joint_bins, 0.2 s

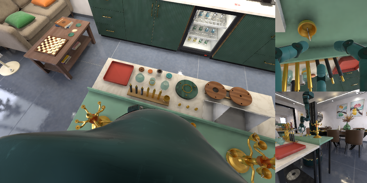R joints -24 -14 105 -20 -98 -38, 330 83 875, 35 25 -90, 36 86 37, 54, tips 0 -36 152, 31 18 152, -31 18 153. Torso joints 844. Base. Camera 91 18 1719, 44 13 -89, 28 -96 0

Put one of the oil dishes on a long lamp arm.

128 130 123 118 136 103 94 128 128 128 128 128 128 128 128 128 128 128 128 128
